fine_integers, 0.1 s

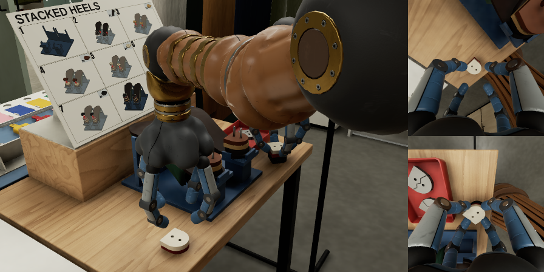R 359 -414 42, 0 0 -100, -64 77 0, 41, tips 0 -31 179, 30 0 179, 0 30 179, -31 0 179. L 407 -6 88, 0 0 -100, -8 -100 0, 63, tips 0 41 179, 41 0 179, 0 -42 179, -41 0 179. Camera 59 504 529, 45 -78 -44, -87 -49 -1
35894,-41375,4154,-10692,29540,23,4148,0,-3103,17878,2995,13,17868,-2,3005,17942,-3116,7,17896,40669,-641,8777,-31385,1315,76,6332,0,4119,17874,4128,-19,17918,35,-4173,17920,-4106,-22,17896

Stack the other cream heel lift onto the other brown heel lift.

35864,-41359,4159,-10693,29539,25,2653,0,-2022,17393,1787,12,17355,-87,1308,17209,-1755,33,17308,40557,-232,5973,-31409,1305,-25,6346,0,4193,17918,4140,-27,17913,34,-4245,17970,-4115,-22,17891
